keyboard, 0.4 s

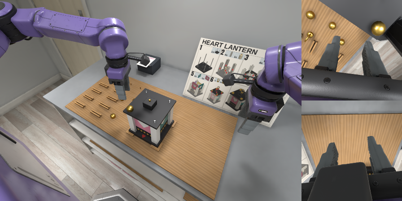R 272 389 264, 0 100 0, -39 0 -92, 56. L -120 376 405, -2 100 -3, -15 -3 -99, 42. Base. Camera 580, -4 73 69, 100 5 0

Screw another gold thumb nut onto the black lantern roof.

L> a13 f54 w31 i1 q46
